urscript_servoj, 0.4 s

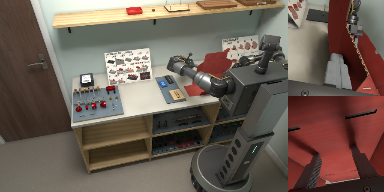R joints 84 37 -113 105 -32 4 64, 487 -111 818, 1 59 -81, -100 1 0, 54. L joints 89 28 -118 68 2 60 -107, 607 73 972, -23 -91 -34, -97 24 0, 0. Torso joints 711. Base. Camera -801 983 2037, 72 -20 -66, -27 -96 0
servoj([1.4588, 0.6510, -1.9636, 1.8311, -0.5667, 0.0656, 1.1244]) # right
rq_move(129) # right
servoj([1.5451, 0.4859, -2.0521, 1.1874, 0.0398, 1.0509, -1.8744]) # left
rq_move(255) # left
set_torso([0.711])
set_base([0.000, 0.000, 0.0000])

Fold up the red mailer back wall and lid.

servoj([1.4419, 0.6376, -1.9732, 1.8178, -0.5637, 0.0470, 1.1138]) # right
rq_move(128) # right
servoj([1.5569, 0.5075, -2.0574, 1.2437, 0.0378, 1.0261, -1.8761]) # left
rq_move(254) # left
set_torso([0.710])
set_base([0.000, 0.000, 0.0003])
